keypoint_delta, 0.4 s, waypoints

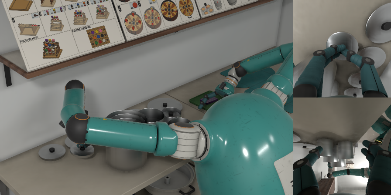R 298 1031 1809, -56 64 -52, 68 0 -73, 100, tips 0 -59 145, 12 58 147, -12 58 147. L -241 1032 1539, 5 100 -6, -67 8 74, 0, tips 0 7 142, 12 1 141, -12 -13 147. Base. Camera 1110, 1 47 88, 100 -1 0

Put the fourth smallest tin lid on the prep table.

R500500500497500503503500496t500500500i500500500m500500500 L496534511495501505501500499t500485491i500506497m500519491 B500500500
